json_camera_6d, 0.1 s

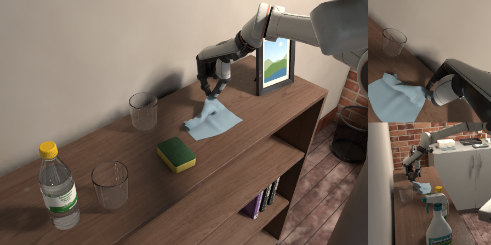R 84 -95 1139, -3 78 62, -79 -40 47, 0, tips 21 56 175, 23 77 177, 9 64 89, -14 61 79, -31 59 72. Camera 1631, 3 -79 -62
{"arm": {"position": [0.084, -0.095, 1.139], "rotation": [-0.617, 0.472, -0.630, -0.786, -0.404, 0.467], "gripper": 0.000, "thumb": [0.021, 0.056, 0.175], "index": [0.023, 0.077, 0.177], "middle": [0.009, 0.064, 0.089], "ring": [-0.014, 0.061, 0.079], "little": [-0.031, 0.059, 0.072]}}

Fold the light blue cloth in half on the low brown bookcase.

{"arm": {"position": [0.084, -0.089, 1.146], "rotation": [-0.651, 0.454, -0.609, -0.759, -0.423, 0.495], "gripper": 0.000, "thumb": [0.024, 0.071, 0.170], "index": [0.026, 0.062, 0.171], "middle": [0.009, 0.063, 0.089], "ring": [-0.014, 0.062, 0.079], "little": [-0.030, 0.059, 0.073]}}
